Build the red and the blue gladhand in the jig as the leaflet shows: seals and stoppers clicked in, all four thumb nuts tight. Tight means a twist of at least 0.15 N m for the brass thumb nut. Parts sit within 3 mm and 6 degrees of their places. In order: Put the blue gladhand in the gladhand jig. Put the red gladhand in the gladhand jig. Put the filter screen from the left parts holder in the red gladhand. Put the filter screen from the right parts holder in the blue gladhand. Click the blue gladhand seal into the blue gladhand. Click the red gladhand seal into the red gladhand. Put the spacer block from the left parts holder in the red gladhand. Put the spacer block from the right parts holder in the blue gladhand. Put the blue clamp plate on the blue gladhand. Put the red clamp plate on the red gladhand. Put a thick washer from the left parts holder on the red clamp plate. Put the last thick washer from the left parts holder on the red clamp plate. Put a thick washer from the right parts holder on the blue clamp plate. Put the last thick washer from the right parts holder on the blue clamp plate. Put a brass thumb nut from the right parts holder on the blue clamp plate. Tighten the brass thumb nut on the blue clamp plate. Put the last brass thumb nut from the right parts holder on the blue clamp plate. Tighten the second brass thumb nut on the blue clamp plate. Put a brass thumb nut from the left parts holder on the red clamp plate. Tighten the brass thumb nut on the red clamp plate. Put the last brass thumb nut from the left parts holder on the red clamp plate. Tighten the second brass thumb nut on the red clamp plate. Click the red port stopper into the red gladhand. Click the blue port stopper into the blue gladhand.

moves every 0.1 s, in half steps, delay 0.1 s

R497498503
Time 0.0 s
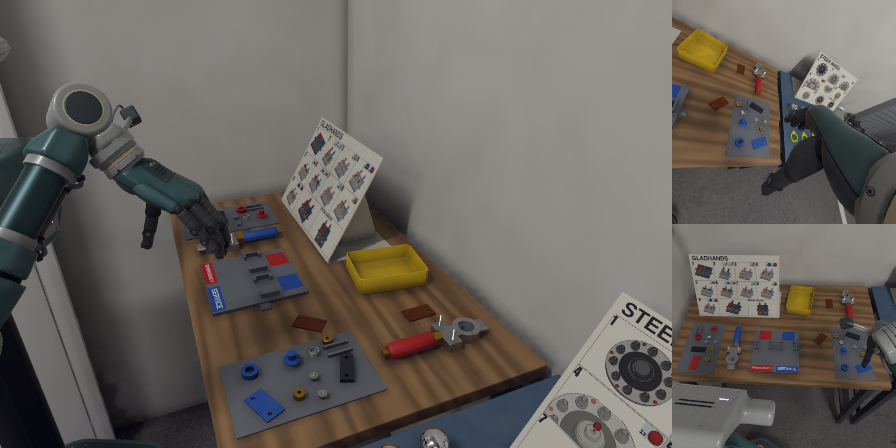C526 R441583407500600500600500493096t515488623i521606624m504606625r487607622l472604602e388585352

B501500504
B503501513
R499500503 B505502527
B508504541
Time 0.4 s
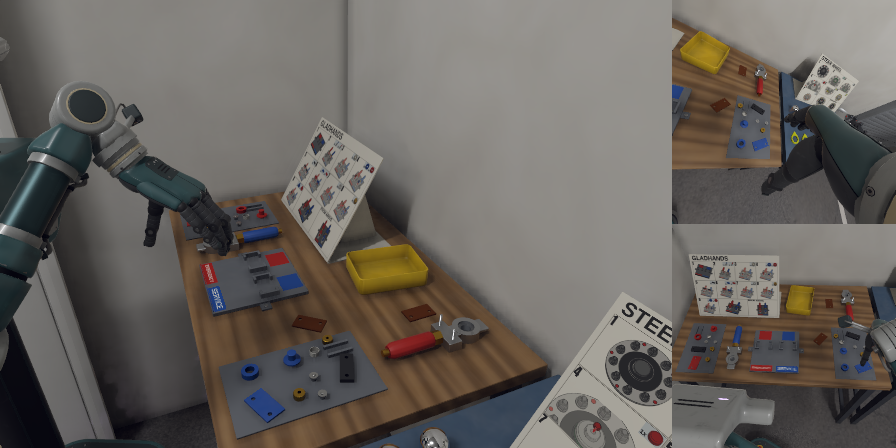C526 R443583409500600500600500495096t515488623i521606624m504606625r487607622l472604602e389585352

B511505554
B513507564
B514507573
B515508579
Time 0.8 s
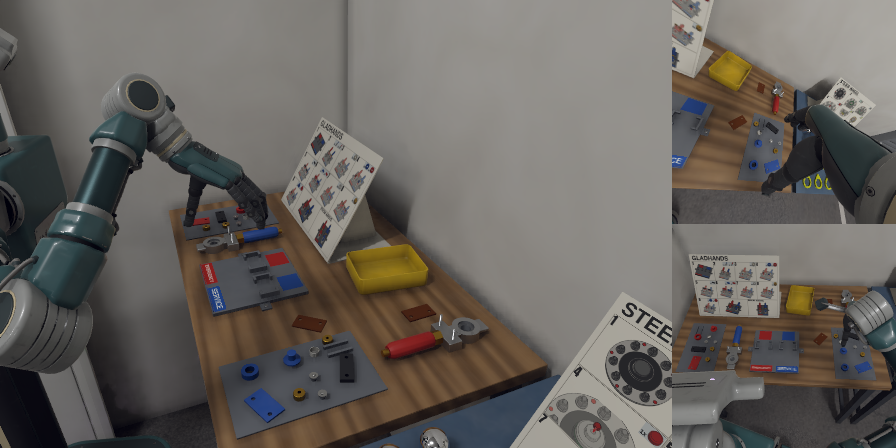C526 R454583430499600500599501511096t515488623i521606624m504606625r487607622l472604602e408586365

B516508582
B516509582
B516508580
B515508576
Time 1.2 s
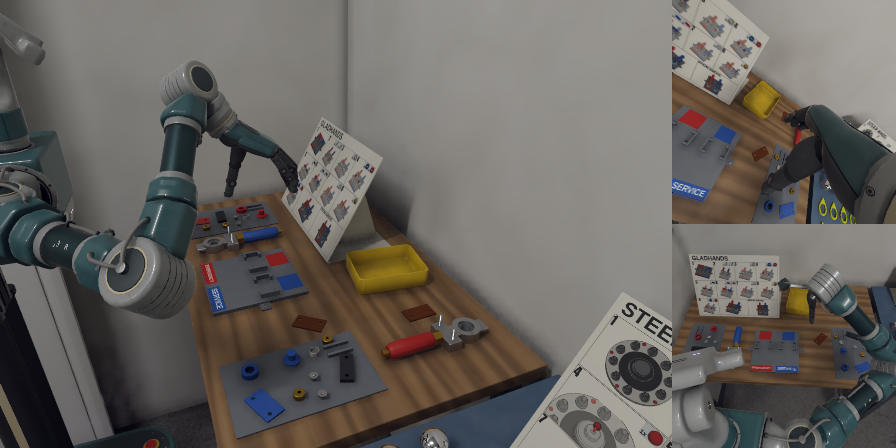C526 R464583464499600500594501533096t515488623i521606624m504606625r487607622l472604602e433585389

B514507569
B511506560
B509504548
B507503535
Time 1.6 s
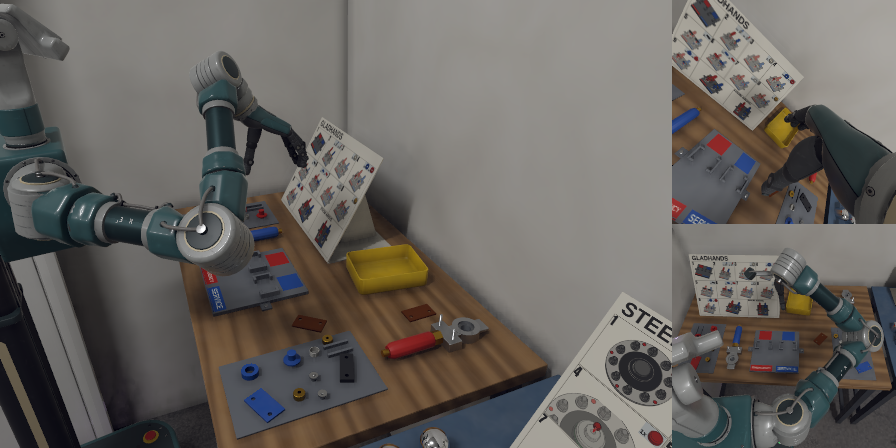C526 R466583493499600500587501550096t515488623i521606624m504606625r487607622l472604602e450585415

B505502521
hold
hold
hold
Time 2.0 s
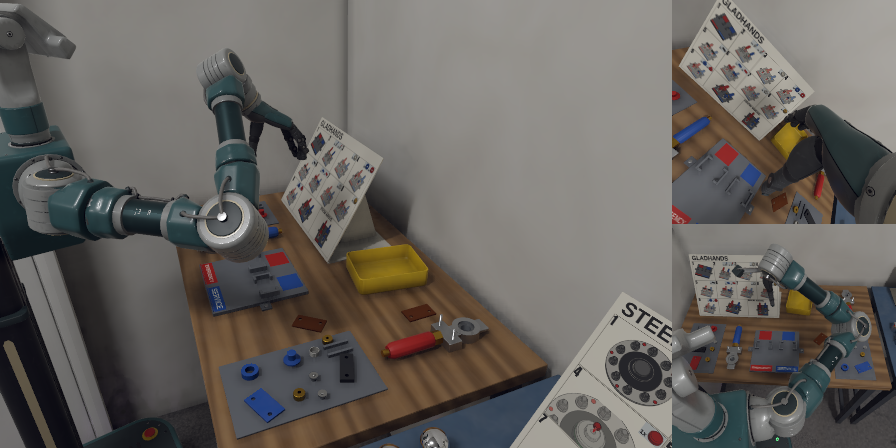C526 R465583501499600500584501554096t515488623i521606624m504606625r487607622l472604602e455585424

hold
hold
hold
hold
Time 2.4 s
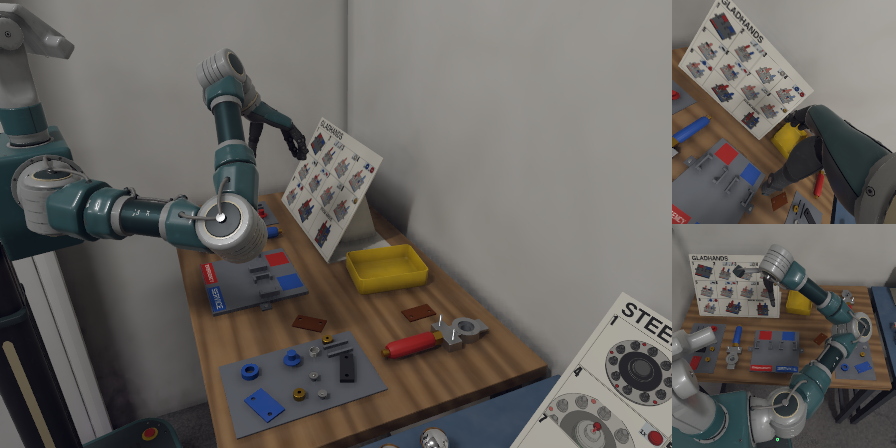C526 R465583501499600500584501554096t515488623i521606624m504606625r487607622l472604602e455585424

R493500503503500503500
R487504510507500506500e498504490
R481508520510500513500e498502490
R473510528515502517500e497496488
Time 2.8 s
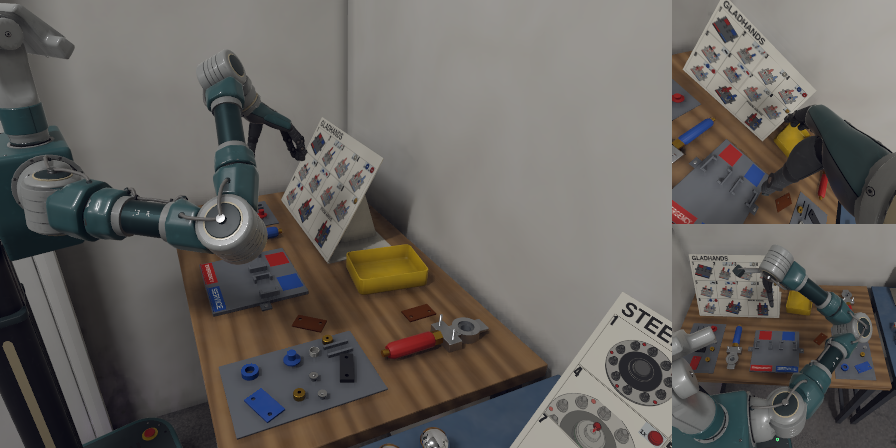C526 R464584502497600503584501554096t515488623i521606624m504606625r487607622l472604602e455586424

R465512534518502525500e497500488
R458514537523504531500e495502485
R451514542527506538500e494502483
R441512545528510547500e494502483
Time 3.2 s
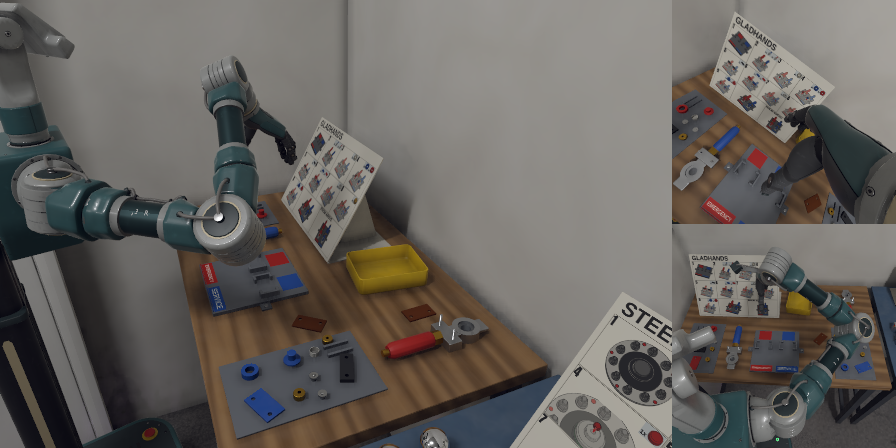C526 R457586509479596516584510553096t515488623i521606624m504606625r487607622l472604602e455585423

R433508546529512557500e493500481
R429502546529516568500e493504479
R426492545529522577500e492504477
R426482545527528587500e491500476
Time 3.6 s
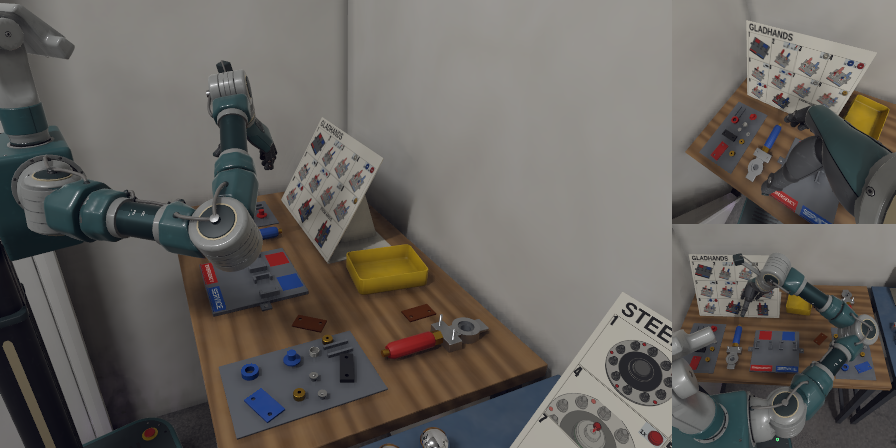C526 R443587519445575537580534549096t515488623i521606624m504606625r487607622l472604602e454585419

R432472543523532597500e490500474
R442462538519536608500e488502470
R457452535512540618500e488500470
R477444535508542626500e489504472
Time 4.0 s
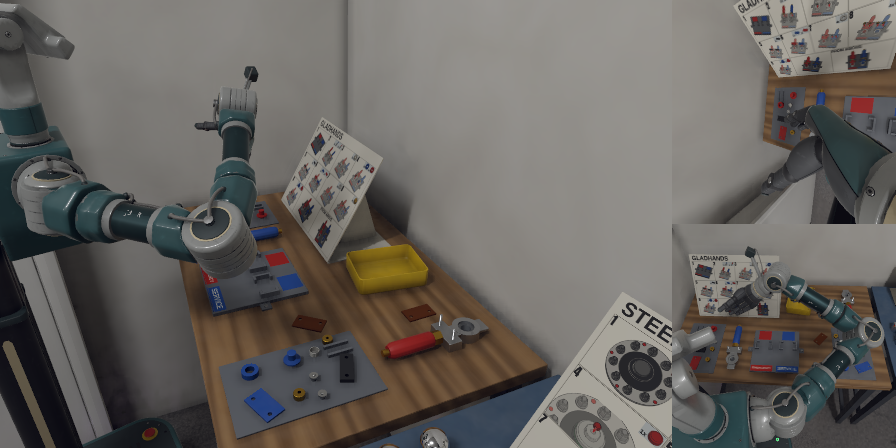C526 R428577529423512563546579540096t515488623i521606624m504606625r487607622l472604602e452585414

R498440534504544637500e489504476
R521442532499546646500e489504476
R544446533495544652500e492498482
R559458532493540653500e495498489
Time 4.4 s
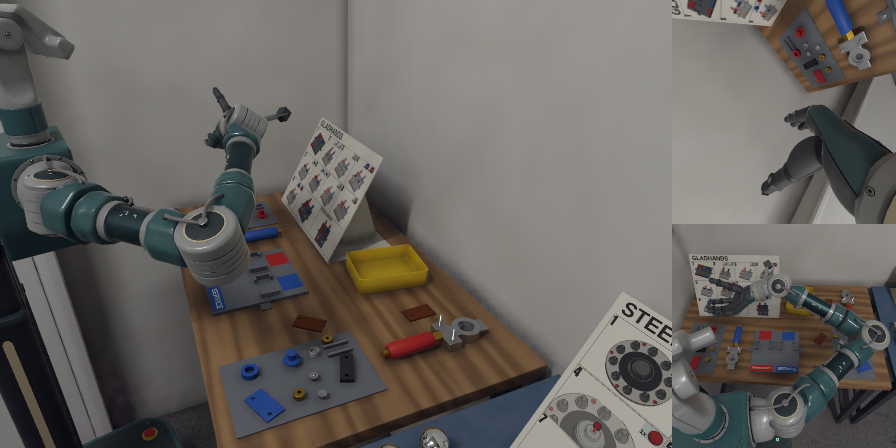C526 R432565536458458581480591537096t515488623i521606624m504606625r487607622l472604602e450585411

R569476534493538651500e499502498
R571496535492534649500e503502507
R568516537490532646500e508506516
R560538539487530638500
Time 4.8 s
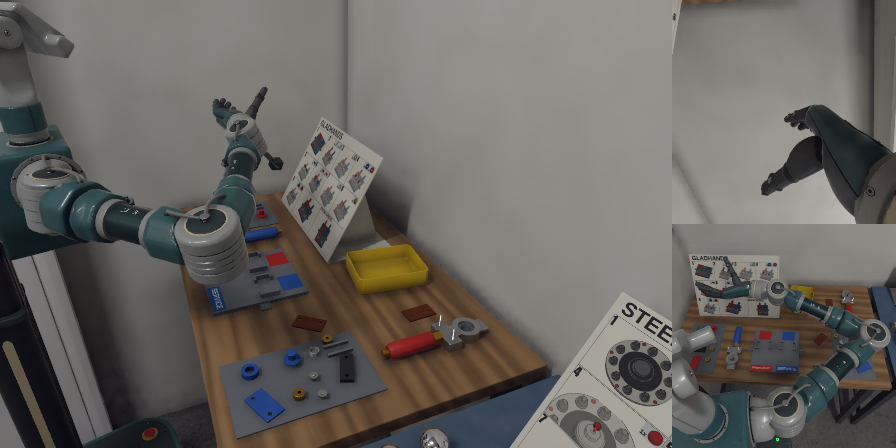C526 R449561543530457585419535546096t515488623i521606624m504606625r487607622l472604602e450585410

R546556538485530630500
R532574536482530623500
R515588533477530616500e515496537
R498600525472530607500
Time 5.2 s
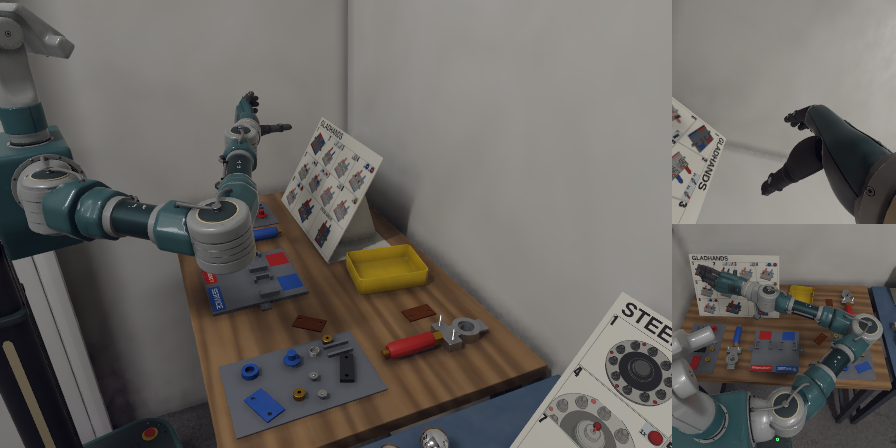C526 R460575550563512577429468563096t515488623i521606624m504606625r487607622l472604602e453584416

R485606516468530598500
R473608504465532591500
R464606494463532583500e510492535
R456600485463530572500e508490532
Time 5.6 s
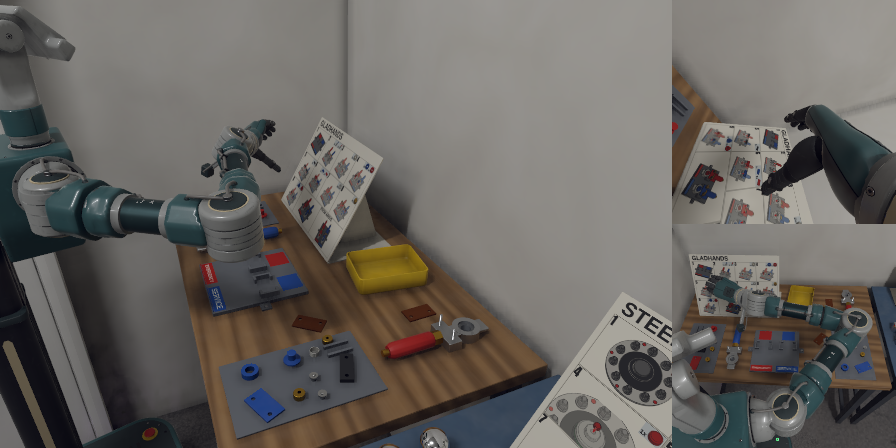C526 R456599551550568554475451584096t515488623i521606624m504606625r487607622l472604602e455584424

R452588478462528561500e509490529
R452580472462526555500
R453568469464524545500
R456556467467522537500
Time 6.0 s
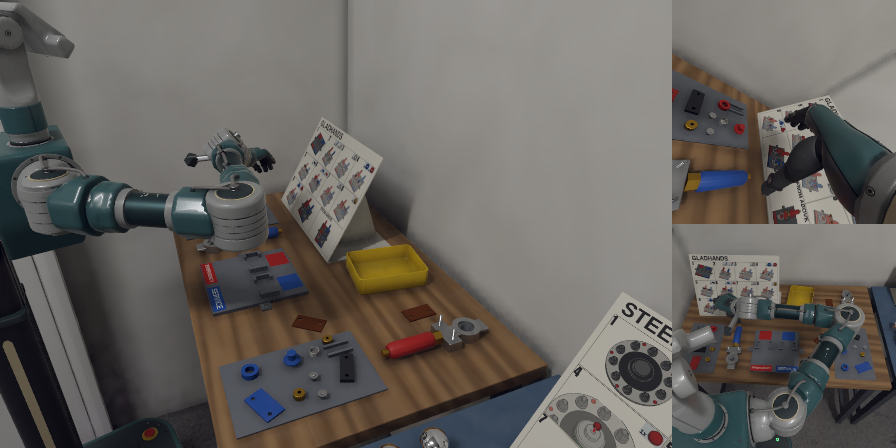C526 R447618545522594526510471595096t515488623i521606624m504606625r487607622l472604602e457582430

R458546471470520529500
R466536474476516524500
R472526478480512518500
R479516483486508513500
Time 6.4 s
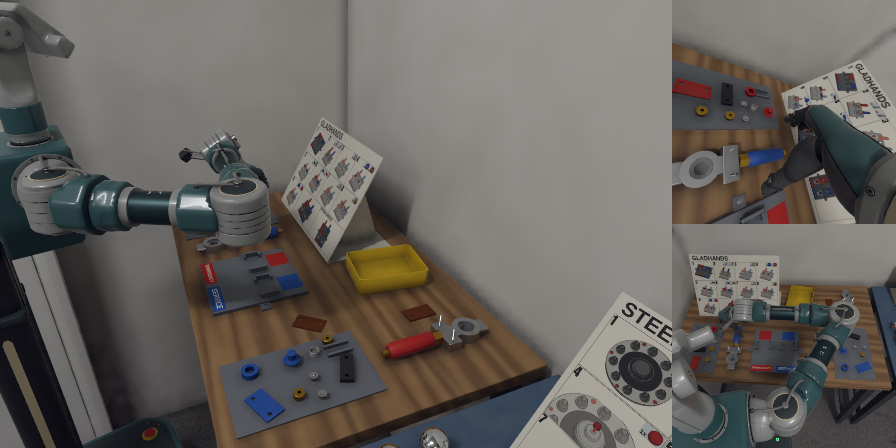C526 R439627539504600506526493596096t515488623i521606624m504606625r487607622l472604602e457582434

R487508491492504506500
R492504497496502502500
hold
hold
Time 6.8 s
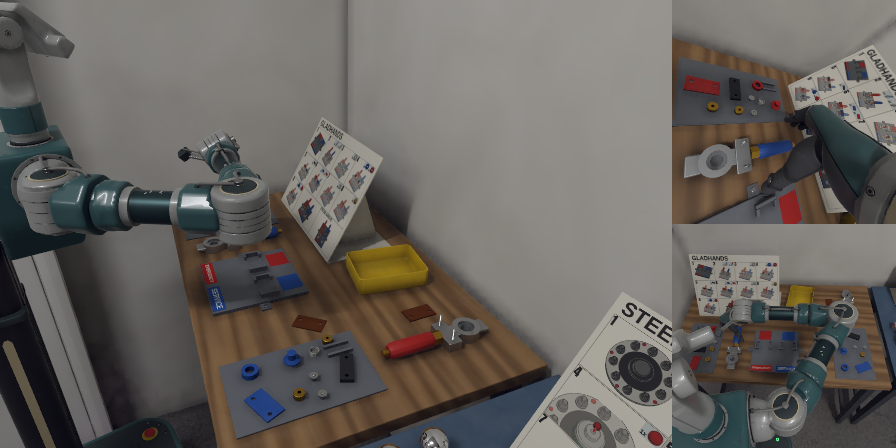C526 R437629536500600500529500596096t515488623i521606624m504606625r487607622l472604602e457582435

R498498501
hold
hold
hold
R496498502
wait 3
R496500500i501500500r500492501l500498501
Ri502500500m501500500r500462496l502480507
Ri502500500m502500500r502437471l505449498
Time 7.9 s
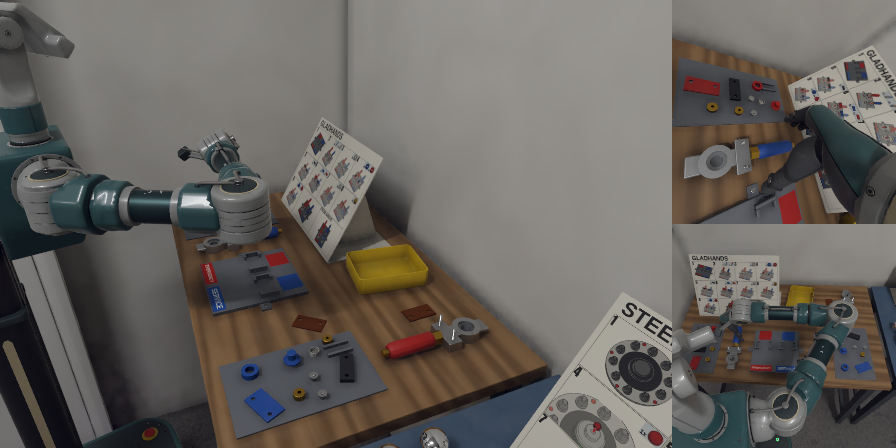C526 R436629537500600500529500596096t515488623i521606624m504606625r488605622l472604603e457582436

Rm502500500r502447450l507438471
Rr502475452l505460452
Rr501496474l502486463
Rl500500486
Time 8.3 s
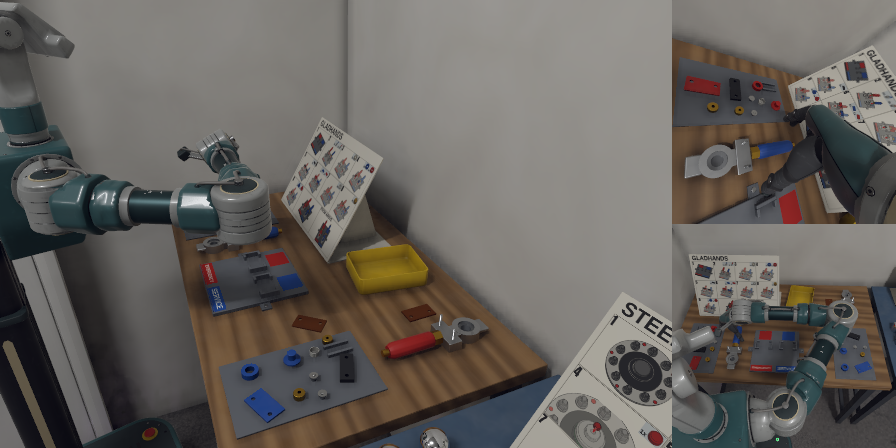C526 R436629537500600500529500596096t515488623i523606624m506606625r490540571l479538569e457582436

Rr500500498l501500498
R498508501500486500500t500505501i501491501m500494500r500500498l500501497
R498524501500462500500t500511501i501486501m500489500e500498485
R498538501500442500500t500511501i500486500m500488500
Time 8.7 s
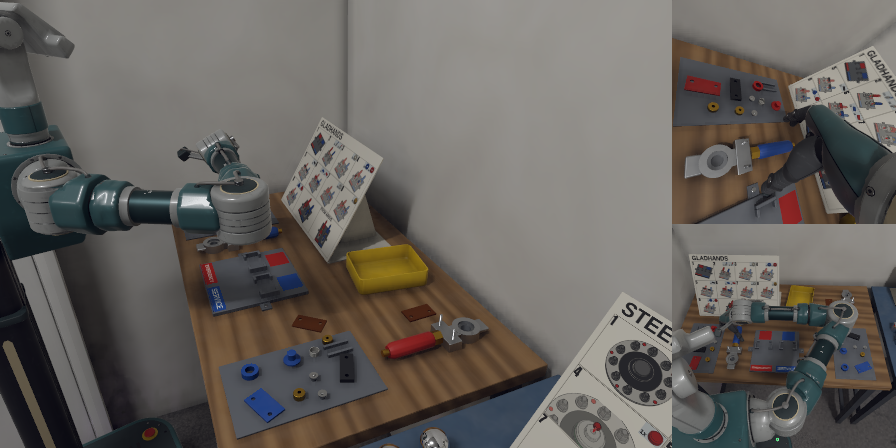C526 R436629537500600500526500597096t515489623i523603625m506605625r490540567l479538562e457583435

R498542501500436500500t500513500i500489500m500488500
R496542500500436500500t500512500i500488500m500488500
R496540502500438500500t500512500i500494500m500488500
R496530502500452500500t500506500i500495500m500495500
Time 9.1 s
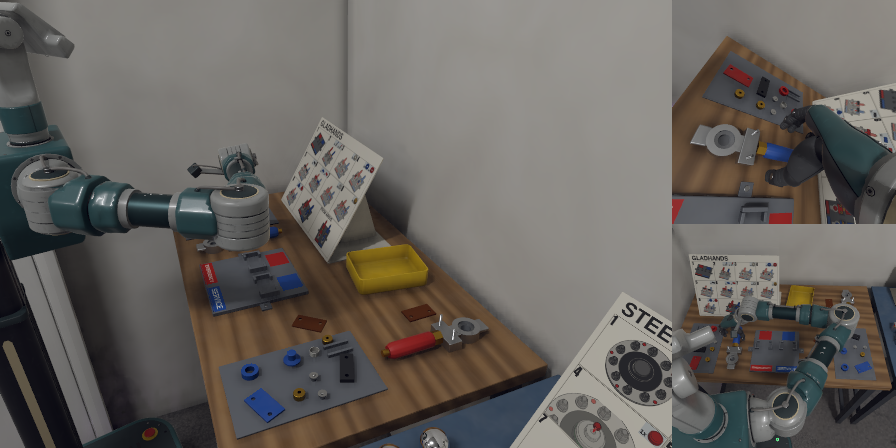C526 R436637537500600500485500599067t515505624i524585625m506589625r490540566l478539560e457585433

R496516502500474500500t500504500i500497500m500495500
R497502499t499500500i500499500m500499500
Rt500512499i499494500m500493499r500500499l501500498
Rt500501500i500499500m500498500r500501500l501500499
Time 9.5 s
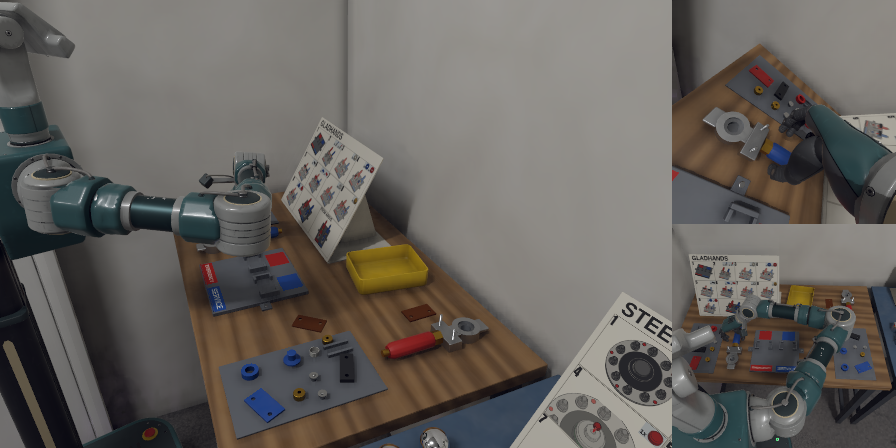C526 R436641537500600500464500593054t515512624i524580625m506581625r490540566l478539560e457588435

Rt501509499i500495499m500495499
R498500501500500500500t500497500i500502500m500502500r500500501
Ri500502500
Rm500502501
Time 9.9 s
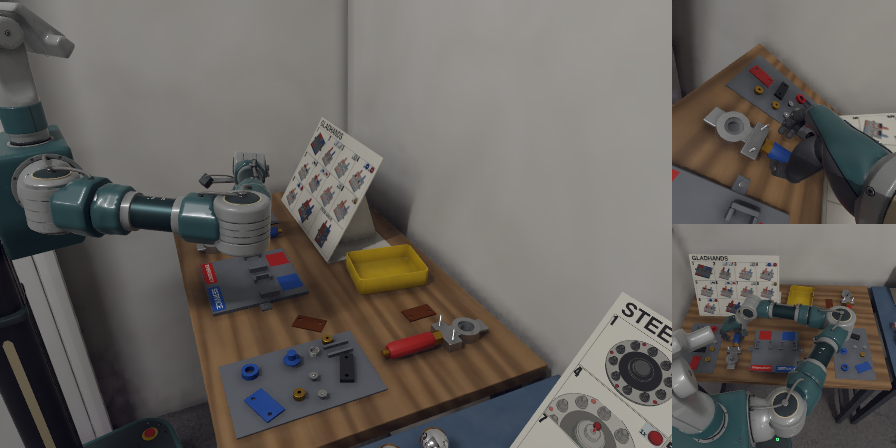C526 R436641537500600500464500593043t515519624i524576625m506577625r490541566l479539559e457588435

hold
hold
R498528514
R501556526
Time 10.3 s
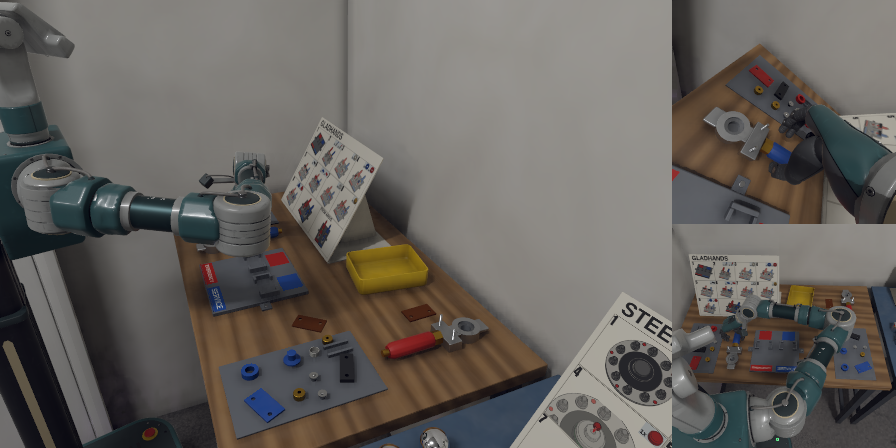C526 R436641537500600500464500593049t515515624i524579625m506579626r490540566l479539559e457588435

R500566524
R499552512e499522512
R496530500e499510503
hold
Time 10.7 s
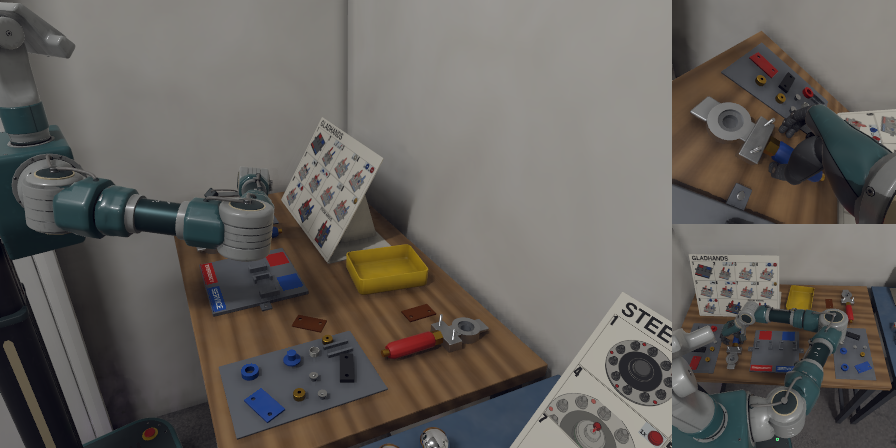C526 R437653540500600500464500593049t515515624i524579625m506579626r490540566l479539559e457593439

hold
hold
Rt500503500i500497500m500497499
R498500501t500505500i500495500m500495499
Rm500495500
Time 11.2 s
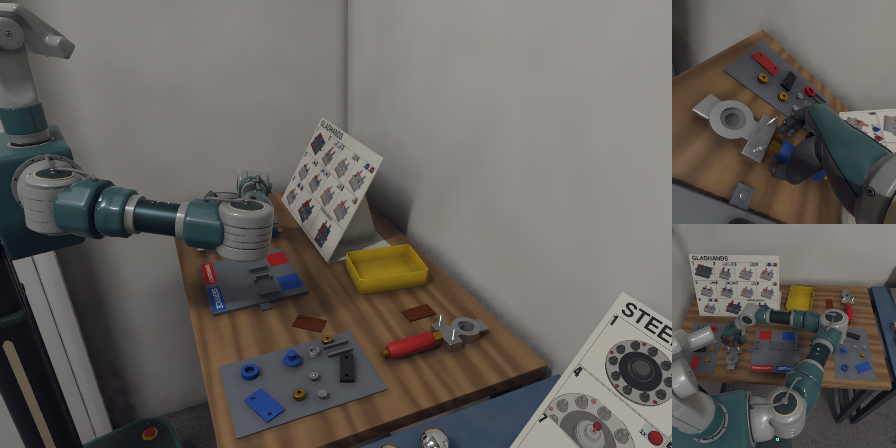C526 R437654540500600500464500593047t515516624i524577625m506577625r490540566l479539559e457594439

Rt500504500i500495500m500496500
Rt500504500i500496500m500496500
Ri500496500m500496500
Rt500498500i500496500m500496500
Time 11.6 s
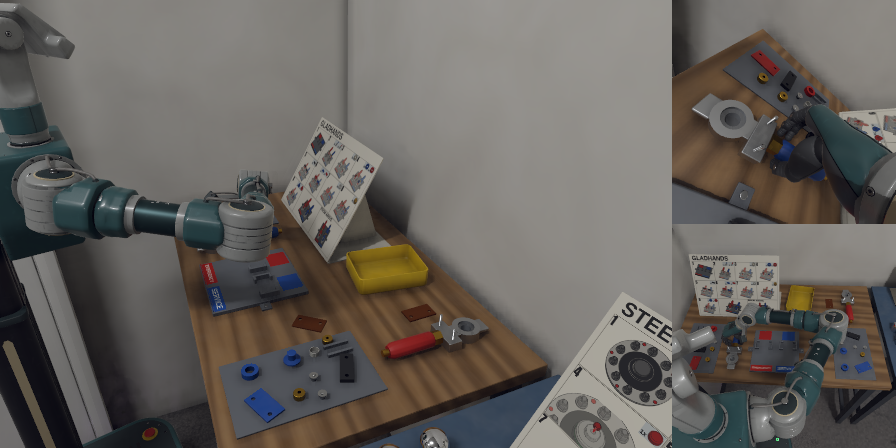C526 R437654540500600500464500593037t515520624i524571625m506572625r490540566l479539559e457594439

Ri500496500m500496500
Ri500496500m500496500
Ri500496500m500496500
Ri500496500m500496500
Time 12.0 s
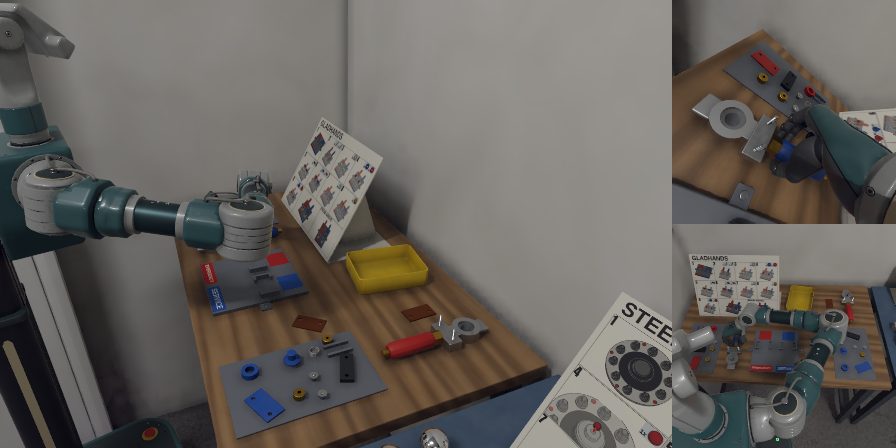C526 R437654540500600500464500593033t515518624i524566625m506566625r490540566l479539559e457594439

Ri500496500m500496500
Ri500496500m500496500
Ri500495500m500496500
Ri500495500m500501500
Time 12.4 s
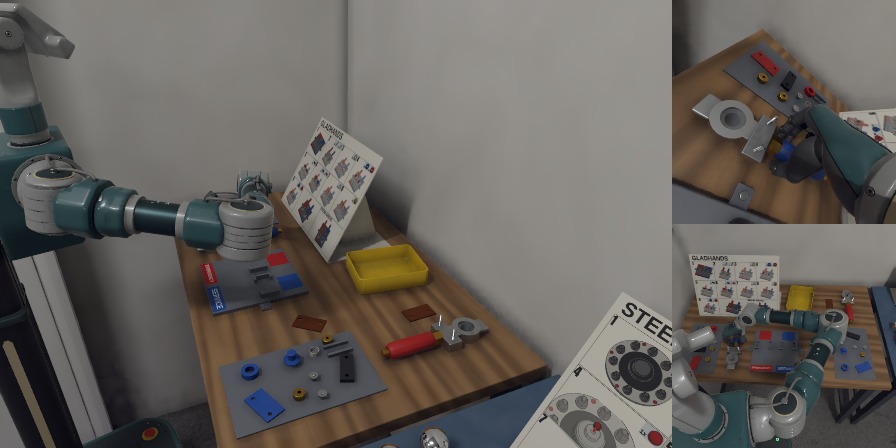C526 R437654540500600500464500593029t515518624i524562625m506563625r490540566l479539559e457594439

Ri500495500m500501500
Rt500503500i500499500m500499500
Rt501520497i498492497m500490497r500500498l500500499
Rt503537489i497484493m499483492r500500497l500500498
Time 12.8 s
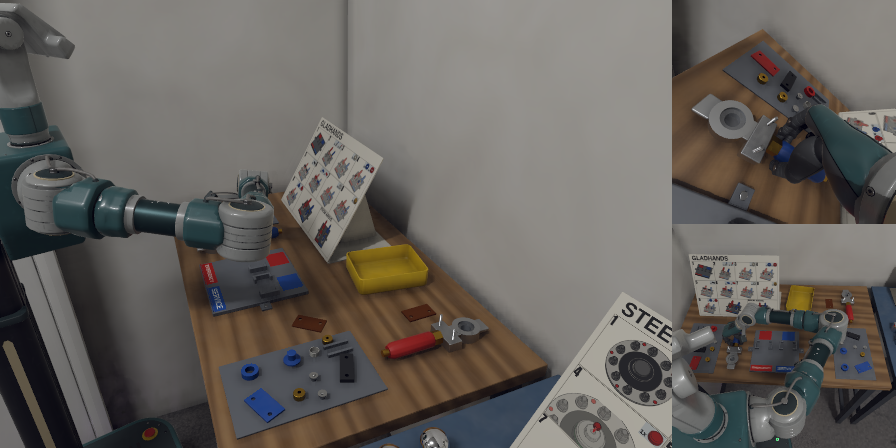C526 R437654540500600500464500593027t515519624i524559626m506562625r490540566l479539559e457594439

Rt505546480i496478489m499479488r500500497l501500497
Ri496478489m499479488r500500497
Rt505538482i495477489m500480490r500500497l501501497
R496494502t502528487m500484492r500501497
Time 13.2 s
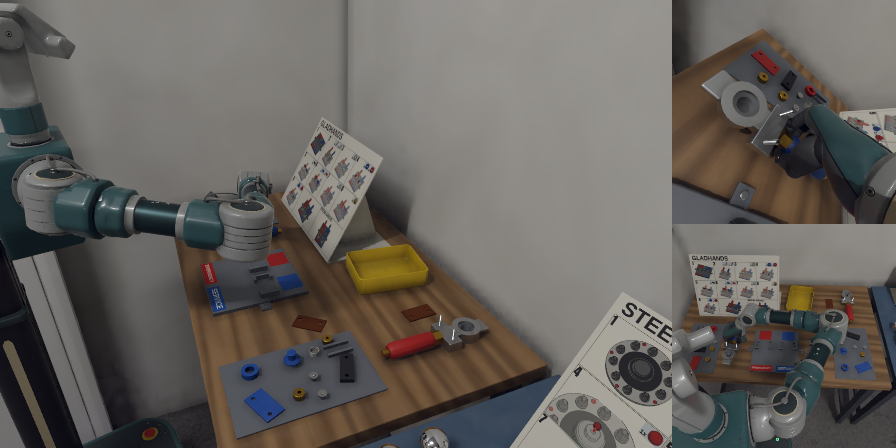C526 R437654540500600500464500593000t518539619i523550622m505551621r490540561l479539556e457594439

R496490502t501527487r500501498l500500498
R496480502t501528486r500501498l500500498
R498458501
R500436496m500490494r500501498l500501498
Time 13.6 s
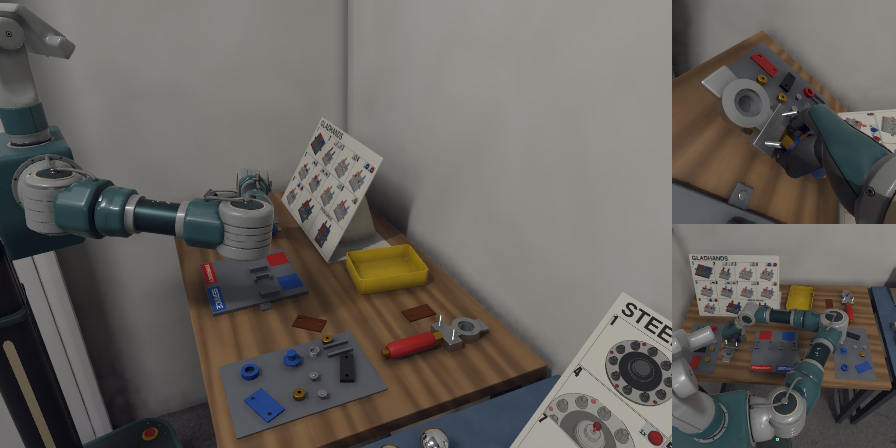C526 R437650540500600500464500593000t517537620i523549622m505547621r490543558l479540553e457592439

R511420475
R521422451
R536446426e488476426
R545476411t501529486r500499499l500501499e480486410
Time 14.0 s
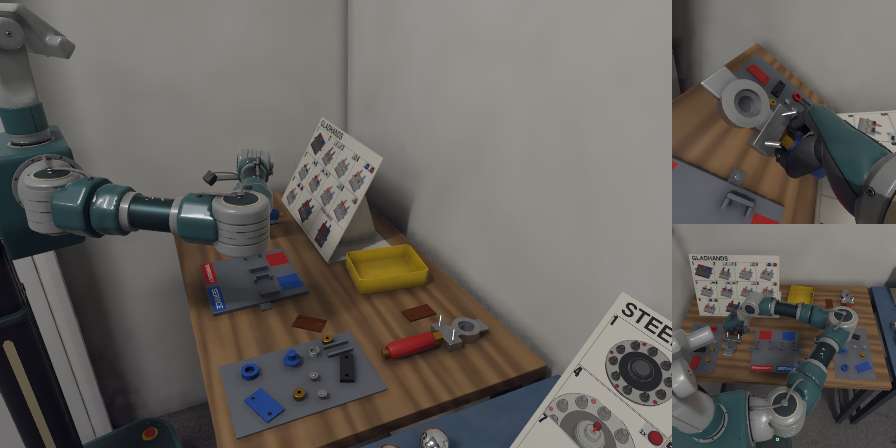C526 R440637534500600501464500593000t516537620i523549622m504547621r490544557l479540552e457588433

R550496402
R550500402
R548502403
R548500403
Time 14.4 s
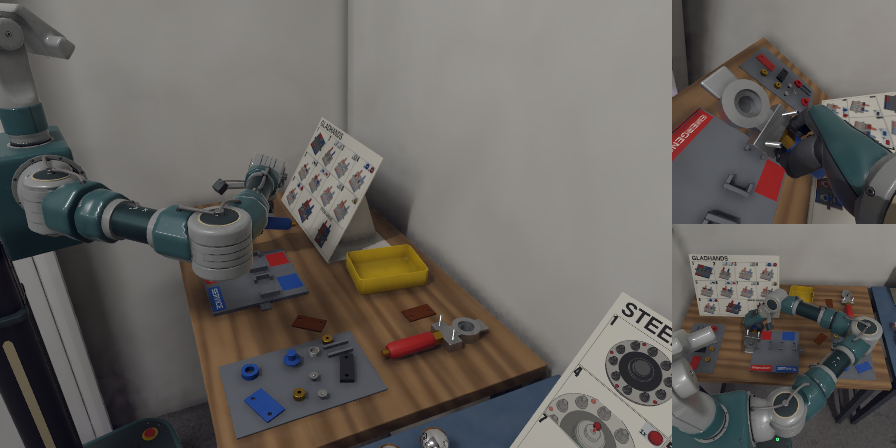C526 R450636514500600501464499593000t516538620i523549622m504547621r490544557l478541551e452586415

R547500401
R548498403
R547504406e463490444
R546508413
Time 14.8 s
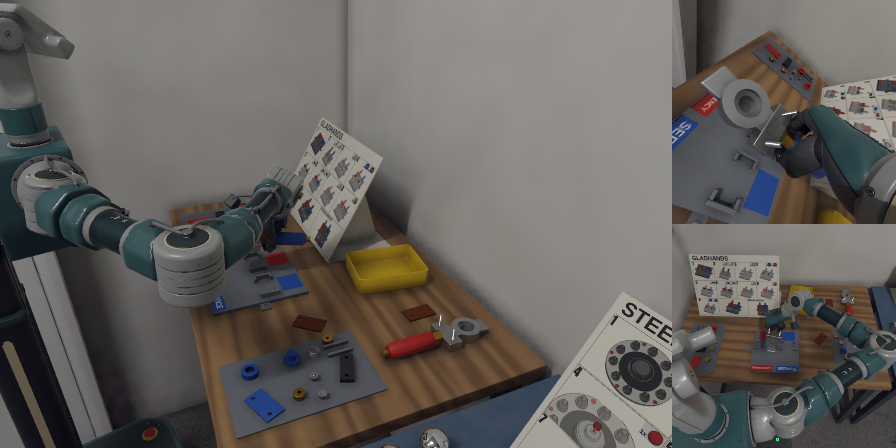C526 R461637495500600501464500593000t516538620i523549622m504547621r490544557l478541551e444587399

R531522437t500529486i495484492
R515532466
R502526490
hold
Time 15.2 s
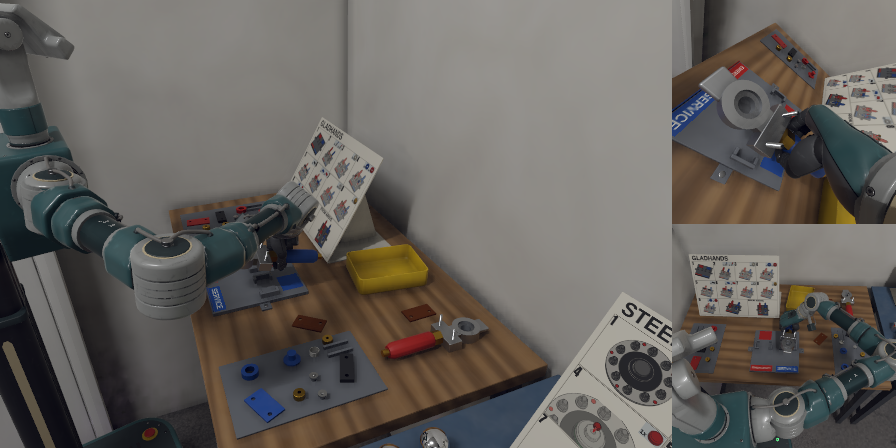C526 R467642483500600501464500593000t515537621i523548622m504547621r490544557l478541551e439586392

hold
hold
hold
R498498501
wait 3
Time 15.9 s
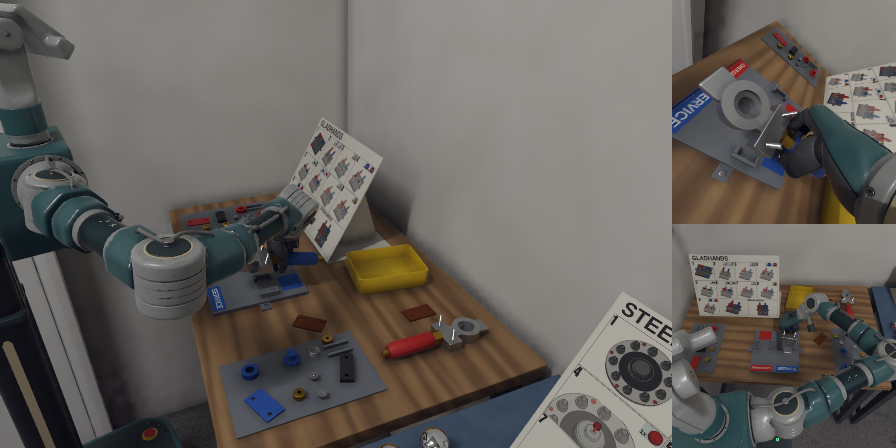C526 R467643483500600500464500593000t515537621i523548622m504547621r490544557l478541551e439587392

R496502502499500487500
R496510502500500476500
R496514502498500468500
R497514499498500468500
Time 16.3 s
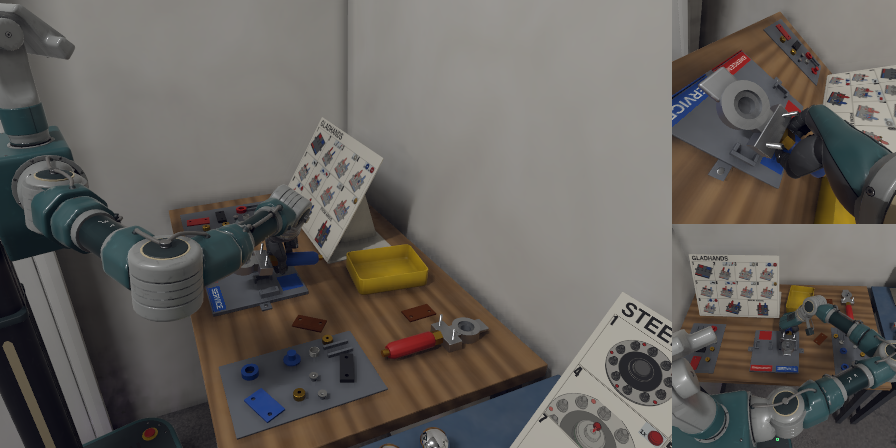C526 R467644484511599500464504593000t515537621i523548622m504547621r490544557l478541551e438586391

R498512501500500467500t500529486
R498514501500500467500
R496514502500500467500
R497514503499500470500
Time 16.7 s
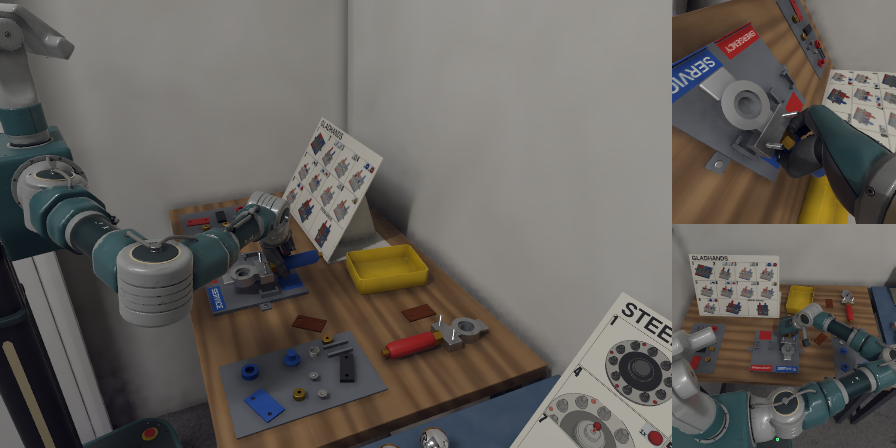C526 R468647484533594499466513593000t515537621i523548622m504547621r490544557l478541551e435586388

R497508503500500480500
hold
hold
hold
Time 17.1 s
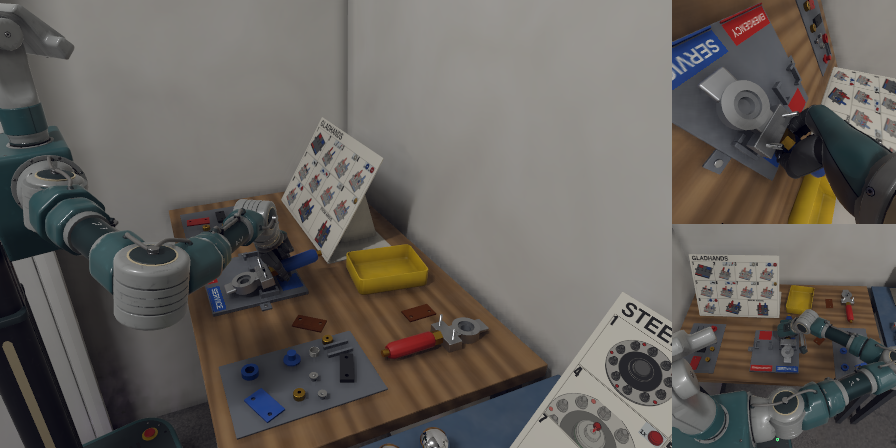C526 R469649484544590499468516593000t515537621i523548622m504547621r490544557l478541551e434587387

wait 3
R496500500
R496504500
R496506500
R496508500
R496506502t499529486i495483491
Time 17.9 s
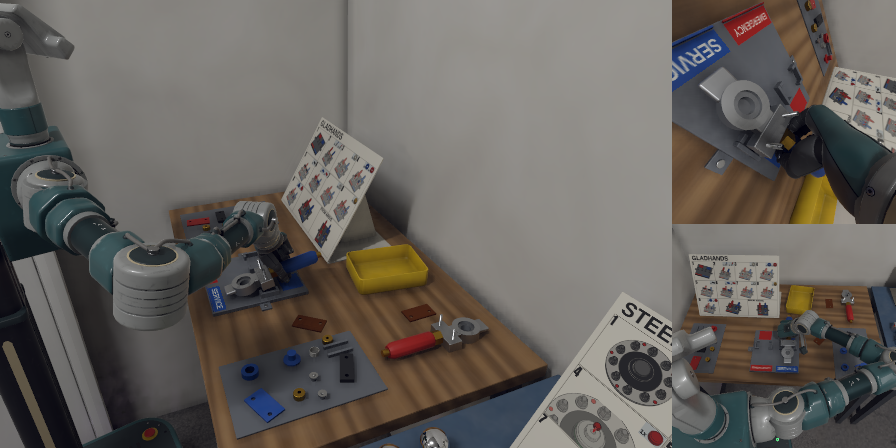C526 R468650484544590499468517593000t515537621i523548622m504547621r490544557l478541551e434587387

hold
R496498502
hold
hold
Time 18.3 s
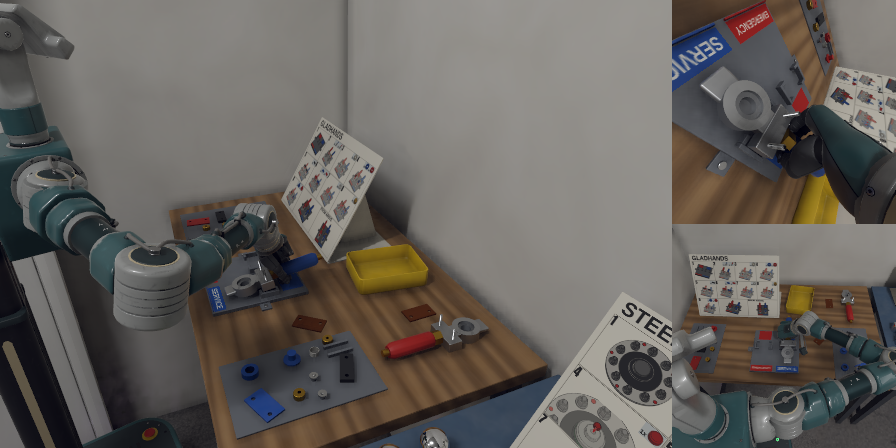C526 R468651484544590499468517593000t513537620i522548622m504547621r490544556l478541551e434587387

hold
R496496502t500515494i498491496m501495497
R495494504t501500500i500499500m500499500r500500501
R496492506t500499500i500501500m500501500r500500501
R496492506499500498500t500499500i500501500m499501500r500501500
R495494504i500501499m500502499r500501500
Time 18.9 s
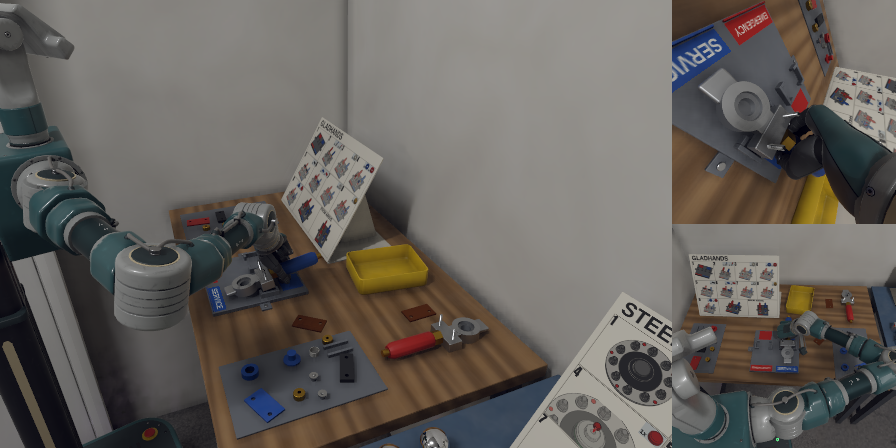C526 R468651484544590499468516593000t514534621i523550623m505549622r490544557l478541551e435587387

Rt500499499i500501499m499502499r500499500
Rt500491501i501513501m499515501r500499502l500500502
Rt501488503i501517502m500518502r500496505l500499503
Ri501514502m501518502r500496505l501498506
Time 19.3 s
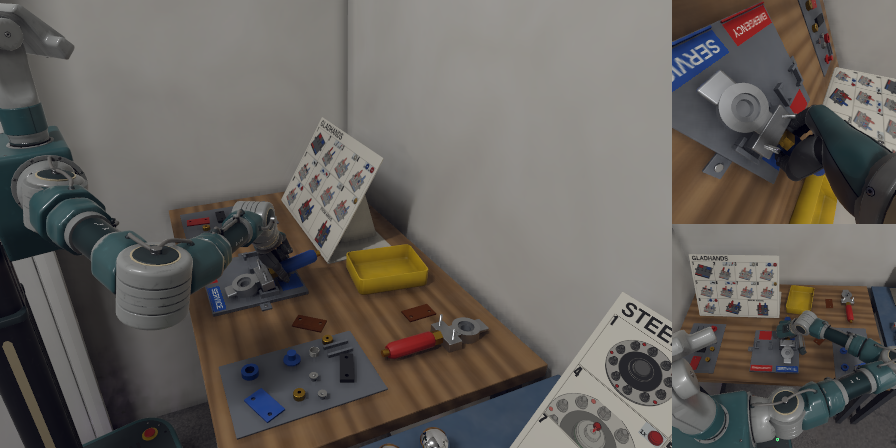C526 R468650485544590499468517593008t514532621i523555623m504555623r490543557l478541551e435587388

Rt501497502i500507502m502512501r500498505l500499504
Rt501502501i500505502m503507501r500500504l500500503
Rr500501503l500500502
Rt500496500i501512501r500500502
